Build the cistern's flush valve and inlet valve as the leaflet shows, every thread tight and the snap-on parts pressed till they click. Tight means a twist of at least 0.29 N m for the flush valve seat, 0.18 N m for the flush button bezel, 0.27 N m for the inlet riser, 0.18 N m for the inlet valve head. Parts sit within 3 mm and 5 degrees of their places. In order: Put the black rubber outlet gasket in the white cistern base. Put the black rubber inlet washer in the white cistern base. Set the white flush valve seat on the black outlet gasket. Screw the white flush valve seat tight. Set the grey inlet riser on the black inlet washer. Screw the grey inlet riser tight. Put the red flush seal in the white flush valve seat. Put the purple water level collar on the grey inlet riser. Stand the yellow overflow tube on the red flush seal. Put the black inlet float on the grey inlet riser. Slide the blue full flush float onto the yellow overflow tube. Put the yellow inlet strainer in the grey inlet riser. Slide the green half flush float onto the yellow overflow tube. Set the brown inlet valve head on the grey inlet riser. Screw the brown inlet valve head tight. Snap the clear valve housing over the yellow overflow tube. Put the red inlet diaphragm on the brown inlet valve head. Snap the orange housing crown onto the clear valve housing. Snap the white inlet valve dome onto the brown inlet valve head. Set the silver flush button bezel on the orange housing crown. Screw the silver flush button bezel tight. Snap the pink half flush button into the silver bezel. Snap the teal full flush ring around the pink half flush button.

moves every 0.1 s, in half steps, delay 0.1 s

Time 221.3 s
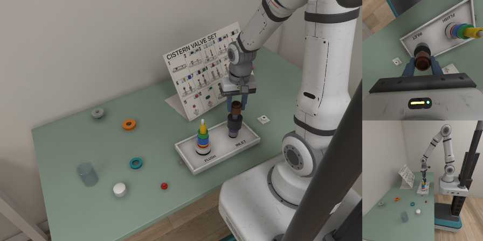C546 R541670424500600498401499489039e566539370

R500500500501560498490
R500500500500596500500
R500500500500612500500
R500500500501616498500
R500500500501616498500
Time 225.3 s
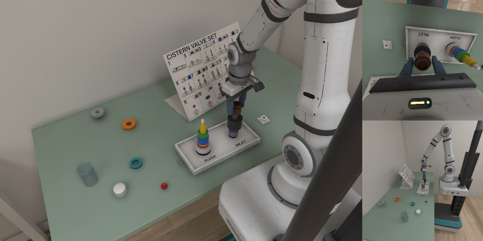C546 R540670424501600498424499435048e565539370

R502500501502392501500
R500500500500386500500
R500500500500386500500
R500500500500384500500
R500500500500384500500
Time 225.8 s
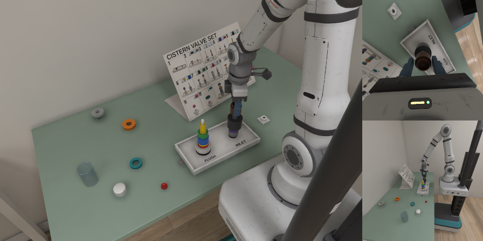C546 R541670423501600500508500400048e565539370

R498500499500384500500
R500500500500384500500
R501500498500384500500
R501500498500386500500
R500500500500386500500
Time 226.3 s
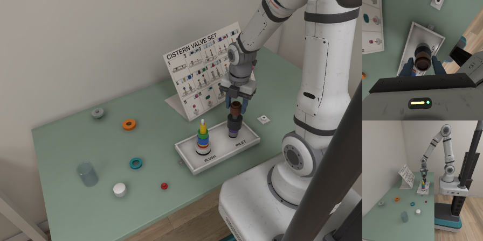C546 R542670422501600501589500455048e565539370

R500500500500384500500
R500500500500384500500
R500500500500384500500
R500500500501384498500
R500500500500386500500
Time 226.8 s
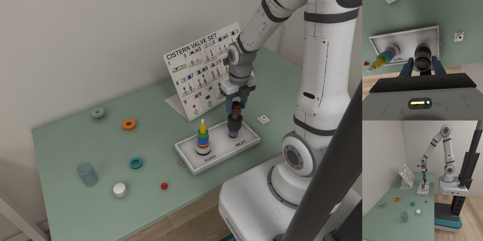C546 R543670423499600501585500552048e565539370

R500500500500386500500
R500498500500384500500
R500498500500384500500
R500500500500384500500
R502500501500386500500
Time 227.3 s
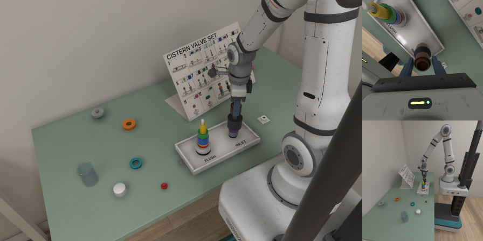C546 R542670424499600500500500600048e565539370

R500500500500384500500
R500500500500384500500
R500500500500384500500
R500500500500386500500
R500500500500386500500
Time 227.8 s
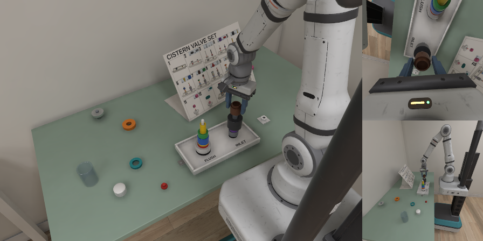C546 R541670425499600499415500552048e565539370

R500500500500388500500
R502500501500420500500
hold
R500498500499492502500
hold
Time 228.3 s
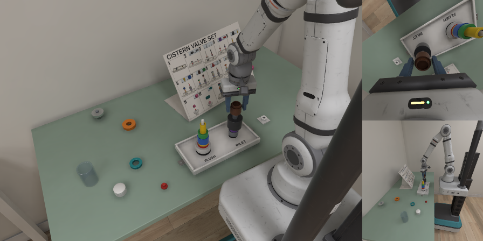C546 R541670424500600498401500490048e565539370

R500500500
R500500500500502500460
R500500500500502500460
R500500500500500500460
R500500500500500500490
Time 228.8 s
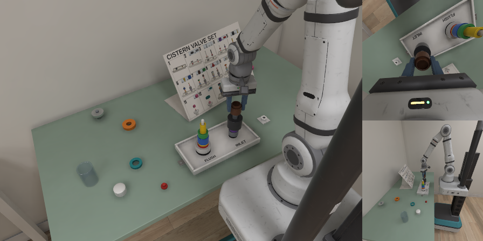C546 R541670424500600498401499490039e565539370

R500500500500502500490
R500500500500536500490
R500500500500580500500
R500500500500608500500
R500500500500616500500
